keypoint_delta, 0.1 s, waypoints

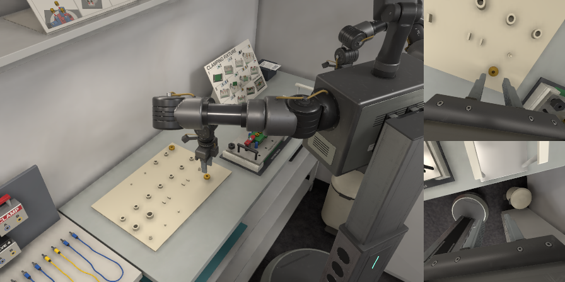R 563 842 1347, 0 100 0, 57 0 82, 44. L -21 968 1024, 0 100 0, 42 -1 91, 37. Base. Camera 1043, 0 63 78, 100 0 0

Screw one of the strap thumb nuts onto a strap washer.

R499500500502501500502500500 L499509498500500500500500500 B500500500
